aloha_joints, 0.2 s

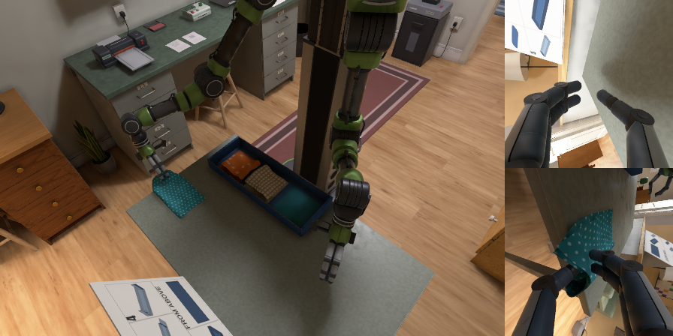R joints 13 33 54 20 -91 -100, 651 -175 29, 5 86 -52, 4 51 86, 3, tips 0 -11 146, 12 9 147, -12 9 147. L joints 37 1 115 5 -91 -12, 534 534 121, 83 37 -42, -38 -17 -91, 22, tips 0 20 146, 12 -19 147, -12 -19 147. Torso joints 623. Base. Camera 848 657 950, -39 -51 -77, -74 67 -7
[0.645, 0.013, 2.011, 0.085, -1.580, -0.210, 0.18, 0.000, 0.020, 0.146, 0.012, -0.019, 0.147, -0.012, -0.019, 0.147, 0.227, 0.575, 0.948, 0.345, -1.589, -1.742, 0.02, 0.000, -0.011, 0.146, 0.012, 0.009, 0.147, -0.012, 0.009, 0.147, 0.623, 0.000, 0.000, 0.000]

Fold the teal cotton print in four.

[0.645, 0.013, 2.011, 0.085, -1.580, -0.210, 0.18, 0.000, 0.021, 0.146, 0.012, -0.020, 0.147, -0.012, -0.019, 0.147, 0.229, 0.577, 0.943, 0.345, -1.586, -1.744, 0.00, 0.000, -0.006, 0.146, 0.012, 0.004, 0.147, -0.012, 0.004, 0.147, 0.623, 0.000, 0.000, 0.000]
